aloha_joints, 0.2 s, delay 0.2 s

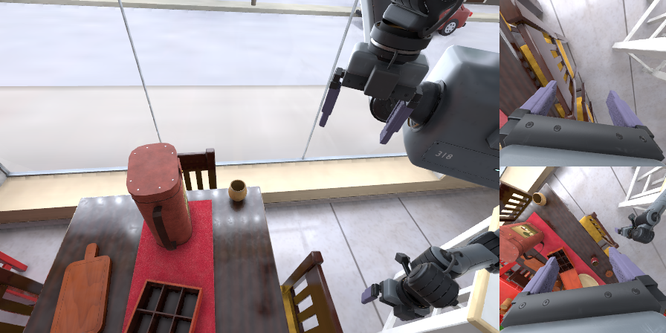R joints 10 147 21 117 -84 64 127, 309 -344 1466, 0 0 -100, 0 100 0, 94. L joints 17 -6 -51 96 25 -113 27, 386 -64 982, 0 0 -100, 0 100 0, 94. Torso joints 642. Base. Camera 683 -408 1700, -64 -21 -74, -38 92 7
[0.291, -0.100, -0.882, 1.672, 0.434, -1.966, 0.472, 1.00, 0.180, 2.563, 0.365, 2.036, -1.461, 1.114, 2.208, 1.00, 0.642, 0.000, 0.000, 0.000]

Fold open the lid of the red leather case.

[0.292, -0.099, -0.884, 1.672, 0.433, -1.968, 0.474, 1.00, 0.182, 2.559, 0.367, 2.039, -1.459, 1.113, 2.213, 1.00, 0.642, -0.027, -0.073, 0.173]
